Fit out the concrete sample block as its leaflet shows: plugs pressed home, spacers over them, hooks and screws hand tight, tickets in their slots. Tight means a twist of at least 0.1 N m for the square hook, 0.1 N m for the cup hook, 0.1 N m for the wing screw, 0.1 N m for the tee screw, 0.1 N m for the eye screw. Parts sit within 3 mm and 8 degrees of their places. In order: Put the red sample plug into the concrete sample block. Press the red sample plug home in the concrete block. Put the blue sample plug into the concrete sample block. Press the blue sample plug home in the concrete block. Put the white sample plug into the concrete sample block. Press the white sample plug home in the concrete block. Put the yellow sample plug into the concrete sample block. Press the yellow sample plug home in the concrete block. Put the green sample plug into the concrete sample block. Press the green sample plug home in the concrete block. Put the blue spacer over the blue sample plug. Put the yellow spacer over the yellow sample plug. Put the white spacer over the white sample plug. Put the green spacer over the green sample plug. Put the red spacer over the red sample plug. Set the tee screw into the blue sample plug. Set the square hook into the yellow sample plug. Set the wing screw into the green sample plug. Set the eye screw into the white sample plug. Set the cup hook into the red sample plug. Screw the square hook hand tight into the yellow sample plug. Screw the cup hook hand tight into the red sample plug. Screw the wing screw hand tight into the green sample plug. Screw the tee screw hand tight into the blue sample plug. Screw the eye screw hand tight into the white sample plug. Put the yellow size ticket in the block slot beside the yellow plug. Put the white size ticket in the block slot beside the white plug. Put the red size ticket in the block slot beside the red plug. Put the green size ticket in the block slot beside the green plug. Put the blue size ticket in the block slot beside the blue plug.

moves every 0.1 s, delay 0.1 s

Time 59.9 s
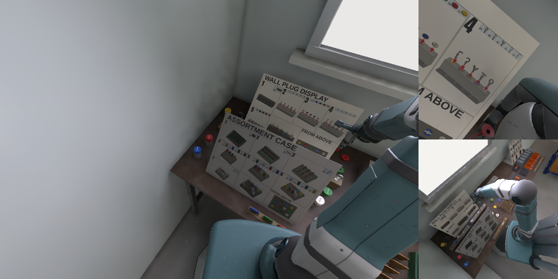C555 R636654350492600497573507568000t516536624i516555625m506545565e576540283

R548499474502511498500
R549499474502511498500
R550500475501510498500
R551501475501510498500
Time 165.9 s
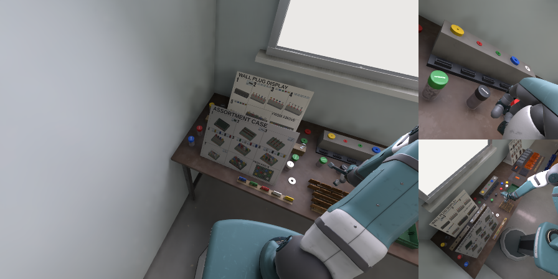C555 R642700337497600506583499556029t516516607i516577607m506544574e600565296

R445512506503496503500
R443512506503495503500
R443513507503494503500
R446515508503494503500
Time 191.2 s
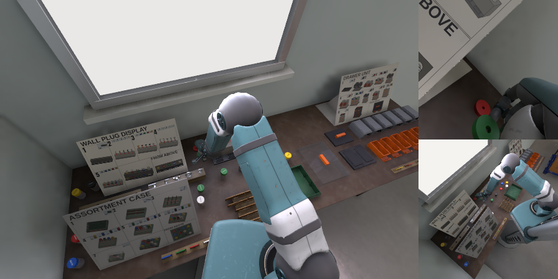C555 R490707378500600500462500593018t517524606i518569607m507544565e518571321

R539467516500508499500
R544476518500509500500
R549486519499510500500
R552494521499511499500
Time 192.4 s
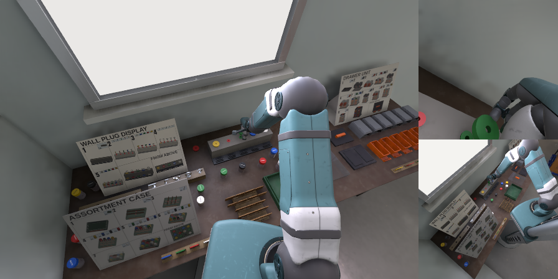C555 R543697399501600500500500600017t517524606i518569607m507544565e546570325

R501504500500500500500t498502499m500501499
R501500500
hold
R500501500
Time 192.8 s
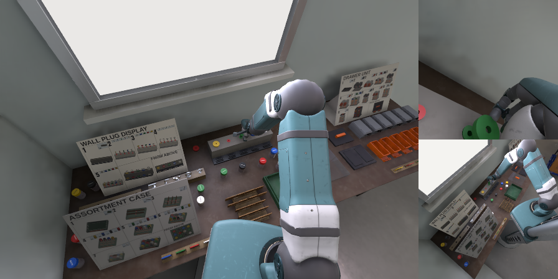C555 R544699400501600500500500600018t516524607i518568607m506545564e546571326

R497506500500499500500
R496510501
R496512500500499500500
R497511499
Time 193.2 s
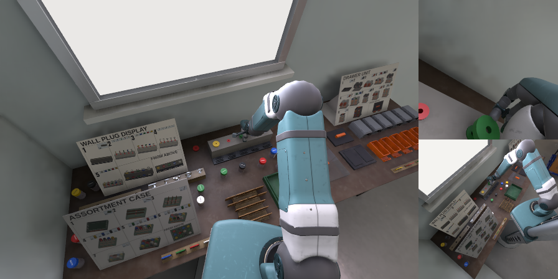C555 R543702400501600500499501600018t516524607i518568607m506545564e546573327

R499508499
R500505499
R500502500t501502499
hold
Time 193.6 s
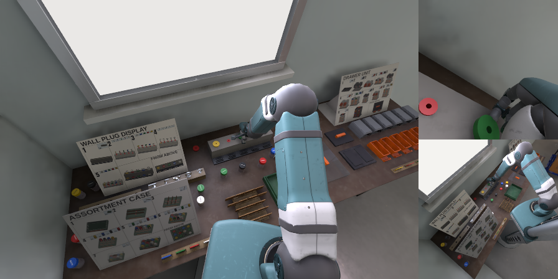C555 R542705399501600500499500600018t516524606i518569607m506545564e546575328

hold
Rt500501500i500498500
R500501500t499500500i500499500
Rt500498500i500502500
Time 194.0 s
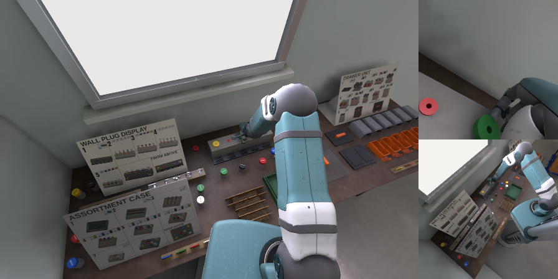C555 R542705400501600500499500600018t516524607i517569608m506545564e545575328

Rt500495501i500504500
Rt498492501i499508500m500499502
Rt499494500i498509500m500499505
Rt499496500i498508500m500499507
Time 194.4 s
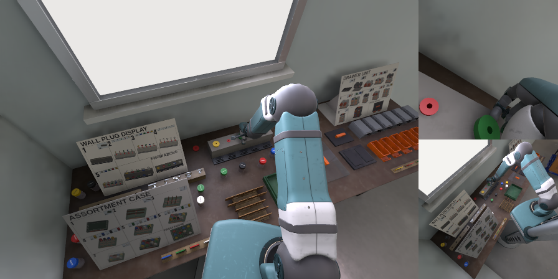C555 R542705400501600500499500600027t514518607i517575607m506544566e546575328

R500501500t501498500m500500506
R500498500t502499499m500500504
R500492500t502501500i500498500
R501488499t501504499i501494499m500500499
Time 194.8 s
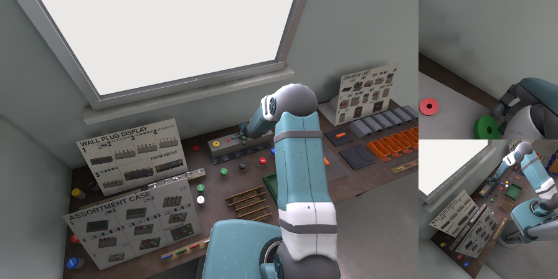C555 R542704399501600500499500600031t516516607i516580607m506544573e545574328

R502489497t500501500i500498500m500500501
R502493497t500499500
Ri500501501
hold
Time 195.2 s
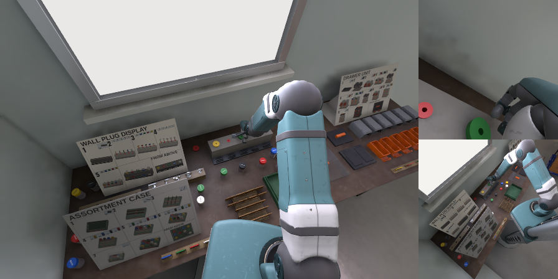C555 R543700399501600500499500600029t516517607i516577607m506544574e546571326

hold
R507502493500502500500
R513504487500503501500
R514506485501504501500
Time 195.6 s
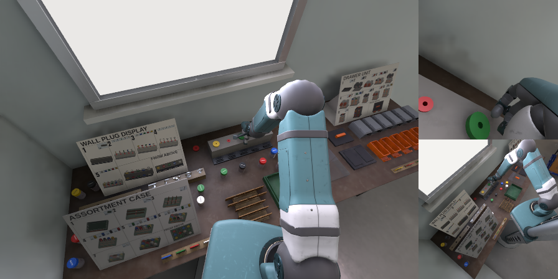C555 R545701396501600500502500600029t516516607i516577608m506544574e547571326

R512508487501504501500
R506508492
R500506497499500500500
R498504499
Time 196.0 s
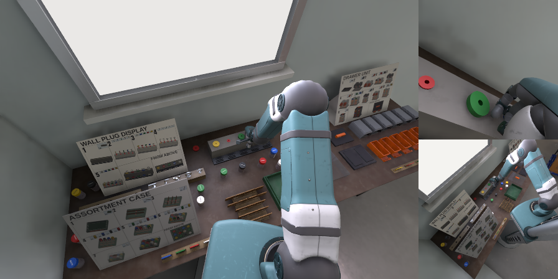C555 R548704392500600500505500600029t516516607i516577608m506544574e549572326

R497501500500499500500
R497500500
hold
R499500500
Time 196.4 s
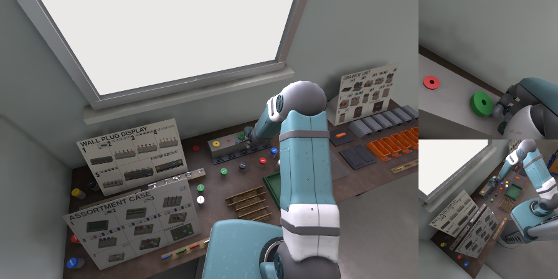C555 R547705392500600500504500600029t516516607i516577608m506544574e548572327

R500499500
R502497500
R503495501
R498491506
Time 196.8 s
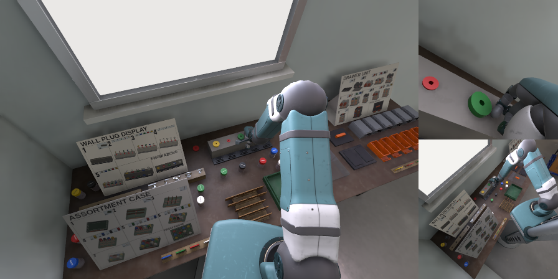C555 R547704392500600500504500600029t516516607i516577608m506544574e548571326

R491488510500498500500
R488491512500497500500
R489495512500498500500
R494499507
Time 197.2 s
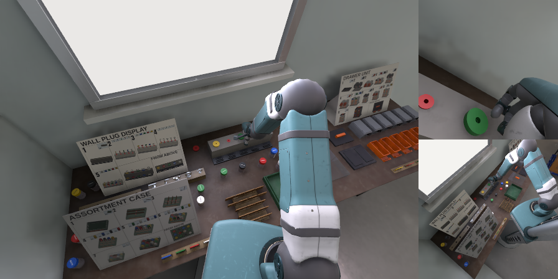C555 R543700397500600500501500600029t516516607i516577608m506544574e546570326

R498499503
hold
hold
R489497499500498500500
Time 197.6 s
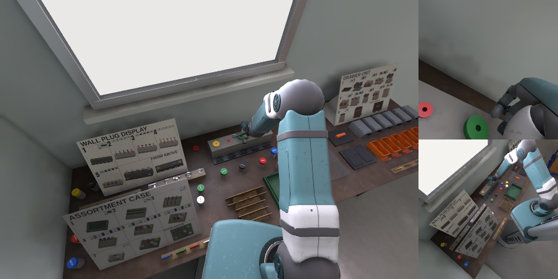C555 R543700398500600500501500600029t516516607i516577608m506544574e546570326

R477494498500495500500
R466491497500493500500
R457491496500492500500
R453492496500491500500
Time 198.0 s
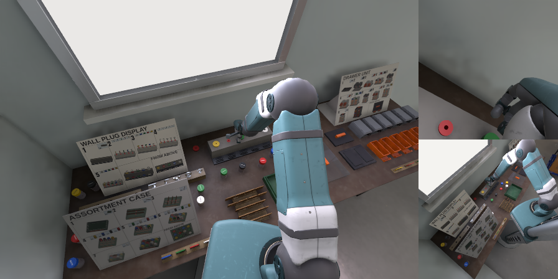C555 R529697397500600500491500600029t516516607i516577608m506544574e539568324

R450494497500490500500
R447496497500490500500
R446498496500490500500
R447504496500491500500
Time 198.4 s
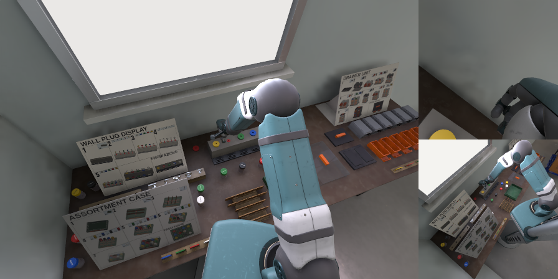C555 R507695395500600500476500597029t516516607i516577608m506544574e529568322

R449512496500491501500
R453523497500492500500
R459531498500493500500
R468534497500495501500
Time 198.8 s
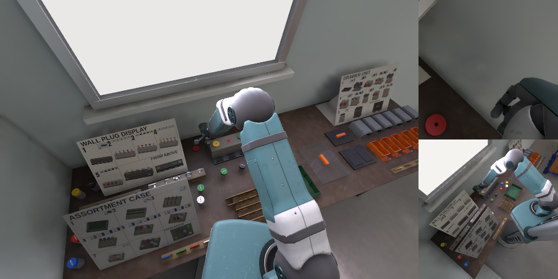C555 R488704395501600500464501593029t516516607i516577608m506544574e518577324

R477533496501496501500
R488527498
R496520500
R499510501500500500500
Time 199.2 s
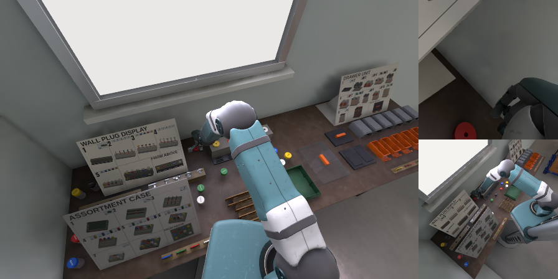C555 R481716394500600500461500592029t516516607i516577608m506544574e514588327

R500503500
hold
hold
R497507501
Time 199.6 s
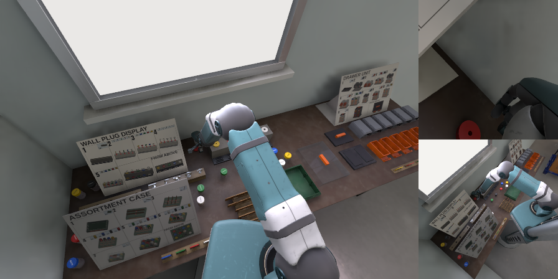C555 R481717394500600500461500592029t516516607i516577608m506544574e514589327

R494514502
R494517502500499500500
R496516502
R499514500
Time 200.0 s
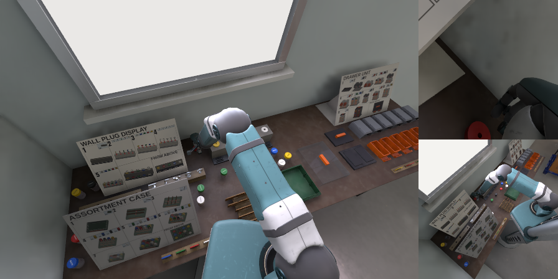C555 R479723395500600500460500592029t516516607i516577608m506544574e512595328

R500512499
R500507500
hold
hold
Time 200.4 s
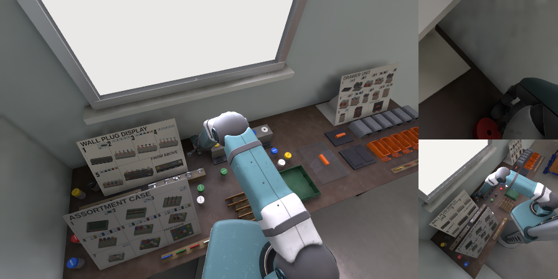C555 R479726395500600500460500592029t516516607i516577607m506544574e512598329

Rt500505499i500495500
hold
Rt501505500i501495500
Ri501495500
Rt501502500i501495500
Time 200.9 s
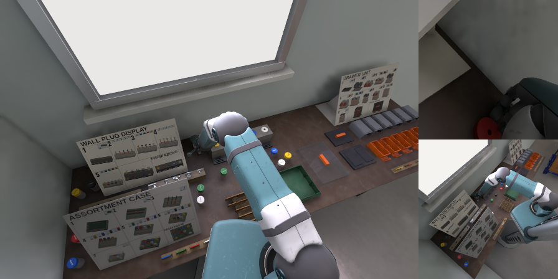C555 R479726395500600500460500592021t516521606i517572607m506544574e512598329

Ri500496501
Rt500502500i499501501
R501499500t500501500i500499500
R501498500t500502499i501498499m500500497
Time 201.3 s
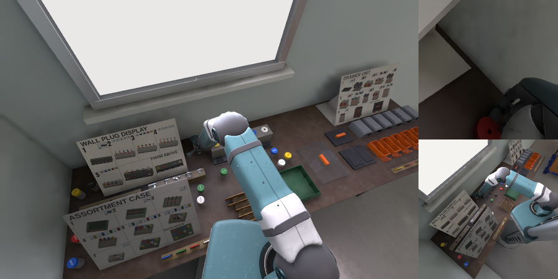C555 R479726395500600500460500592018t517523606i517569607m506544574e512598329

R501493501
R500486501t500503499i500496499m500500497
R500483501i500496499m500500497
R500483500m500500497
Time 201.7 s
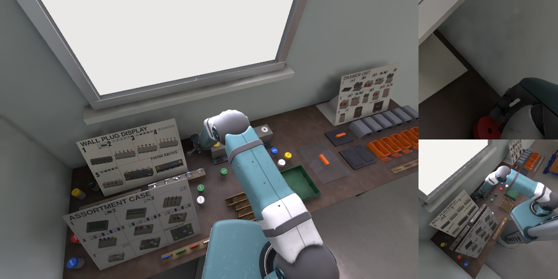C555 R479722395500600500460500592017t517524606i517568607m506544570e512594328

R500487500m500500497
Rm500500497
R500499499
Rm500501498
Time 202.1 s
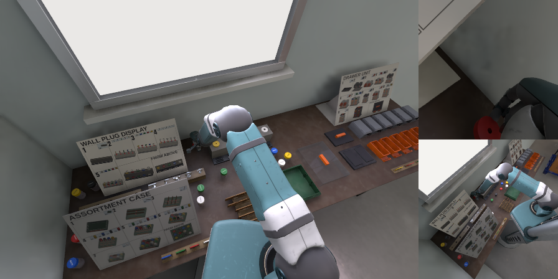C555 R479718395500600500460500592017t517524606i517568607m507544567e513591327

hold
R503495500
R507486500500501500500
R513474500500503500500
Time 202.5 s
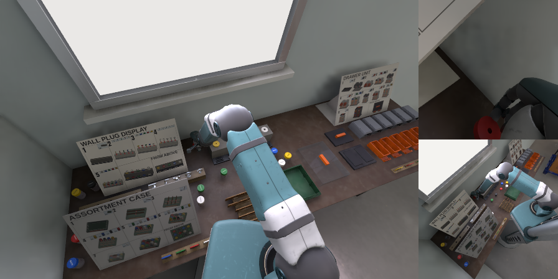C555 R481715395500600500461500592017t517524606i517568607m507545565e514588327

R518465501500503500500
R524461501500504500500
R530461501500506500500
R537468500500507500500
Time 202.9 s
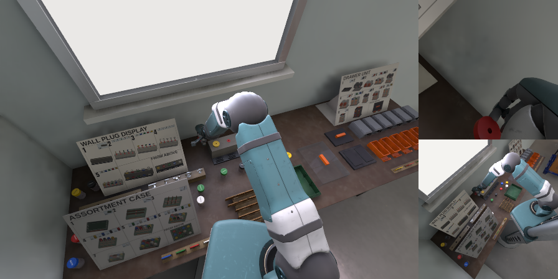C555 R490699395499600501467499594017t517524606i517568607m507545565e520573323

R545480498500508500500
R550491498500509500500
R551497499499510500500
R550501499499510500500
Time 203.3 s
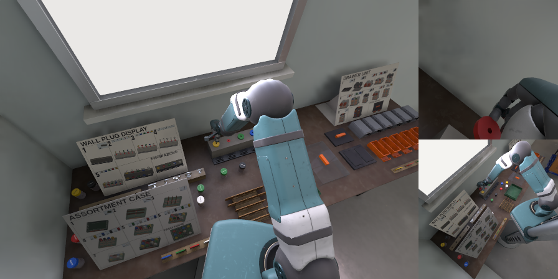C555 R510694394499600501480499598017t517524606i517568607m507545565e530566321

R549503498500509500500
R538507498500507500500
R519513500
R507514500
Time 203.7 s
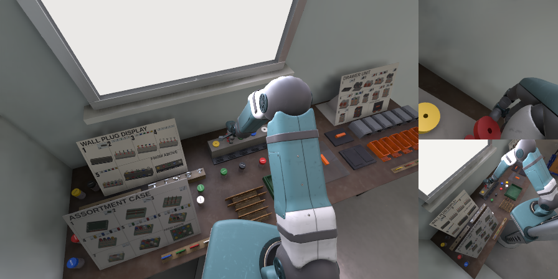C555 R525697394499600501490499599017t517524606i517568607m507545565e537567323

hold
R501501500501500500500
hold
hold
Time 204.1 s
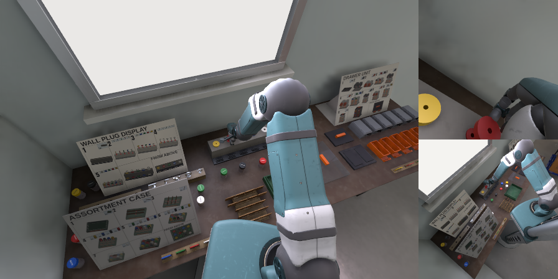C555 R525699394499600501490499599017t517524606i517568607m507545565e537568324

R498506501
R497512501500499499500
R498513501
R499511501
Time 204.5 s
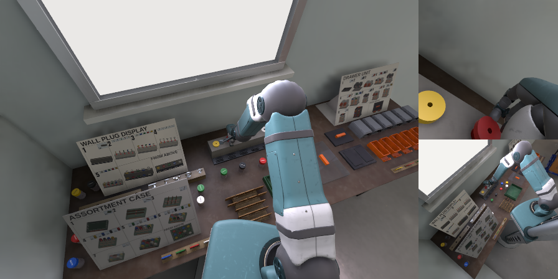C555 R525703394499600501489499599017t517524606i517568607m507545565e537572326

R499508500500500500500
R499505500
R500503500
hold
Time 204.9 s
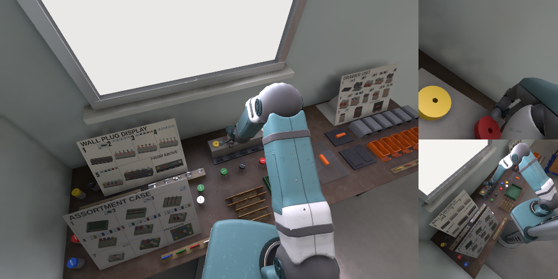C555 R524705394499600501489499599017t517525606i517568607m507545565e536574327

hold
Rt499501500
Ri500499500
Rt500499500i500501500
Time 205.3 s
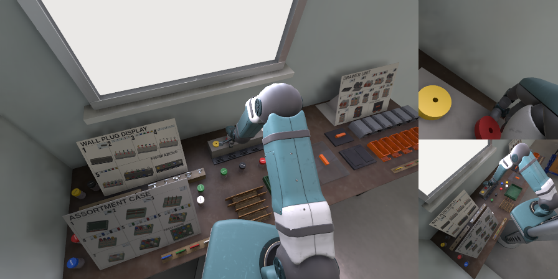C555 R525705394499600501489499599017t517525606i517569608m507545565e536574327

Rt500496501i500503500
Rt499494502i499505500
Rt498491501i499509500m500499504
Rt497492501i499509500m500500506
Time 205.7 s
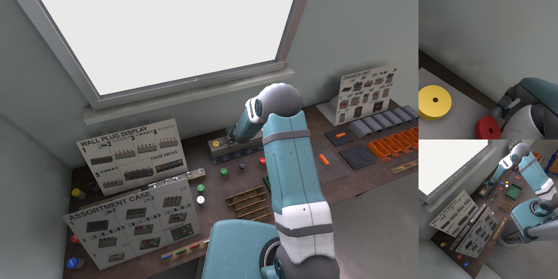C555 R525705394499600501489499599025t516520607i516574607m507544566e536574327

Rt498493500m500500506
R500500499t501494500i500502500m500500505
R500496498i500498500
R501490498
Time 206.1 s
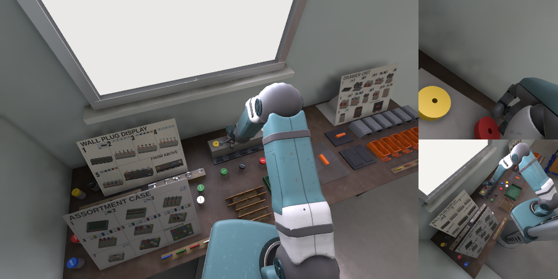C555 R525704394499600501489499599033t515513608i516579607m507544573e536573326

R502487498t501501499
R503490497t500503499m500500501
R502495498t500503499
hold
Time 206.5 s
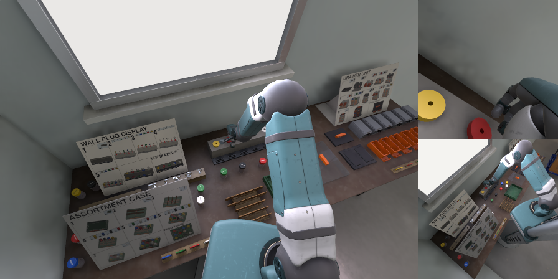C555 R525700393500600501489499599030t516516607i516578607m506544574e537569325

hold
R508503499499501500500
R515507497499503500500
R512511497
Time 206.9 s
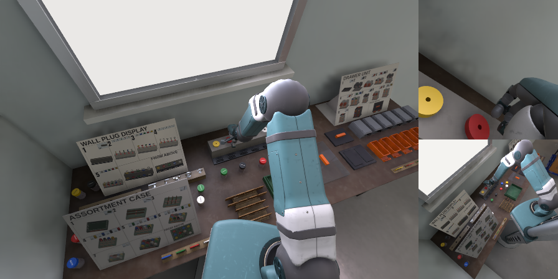C555 R528702392500600500491500600030t516516607i516578607m506544574e539570325

R505511497
R500507498
R498503497500499500500
hold
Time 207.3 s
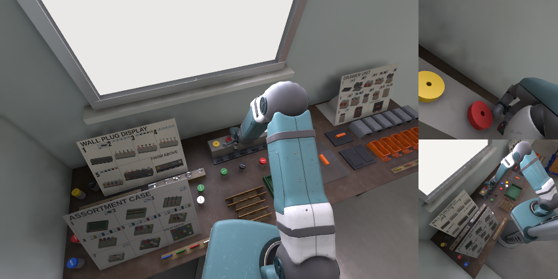C555 R529705391500600500491500600030t516516607i516578607m506544574e539572326

R499500498
hold
hold
hold
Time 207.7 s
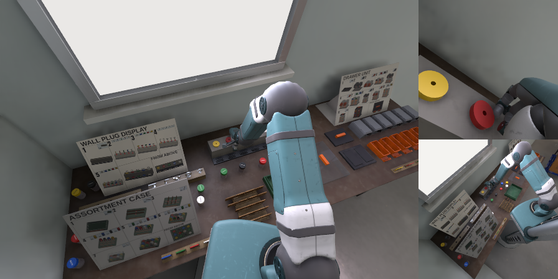C555 R529705391500600500491500600030t516516607i516578607m506544574e539572326

R501498500
R500494502
R498490503
R493489505500499500500
R490491507500498500500
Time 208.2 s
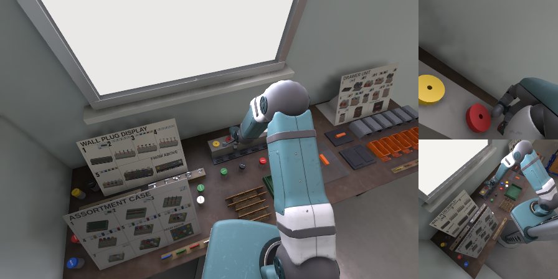C555 R528702391500600500491500600030t516516607i516578607m506544574e538570325

R493495505
hold
hold
R508503495500501500500
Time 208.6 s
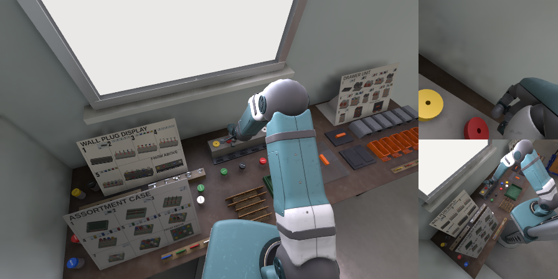C555 R526700393500600500489500599030t516516607i516578607m506544574e537569325

R515507491500502500500
R514510491500502500500
R508511493500502500500
R502508495
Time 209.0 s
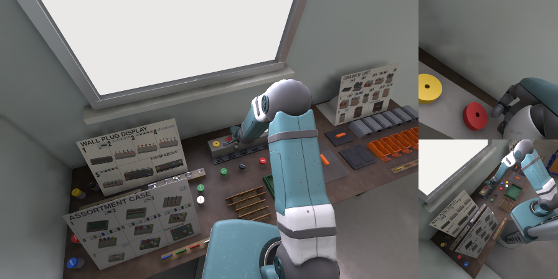C555 R530704390500600500492500600030t516516607i516578607m506544574e539571326

R499503497500500500500
R498501498
R498500499500499500500
R498500499
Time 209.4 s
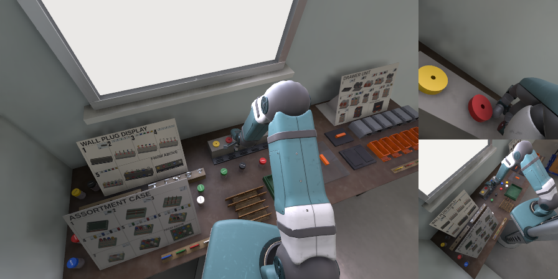C555 R530705389500600501492499600030t516516607i516578607m506544574e539571326

R498500499
hold
hold
R501500500i500499500
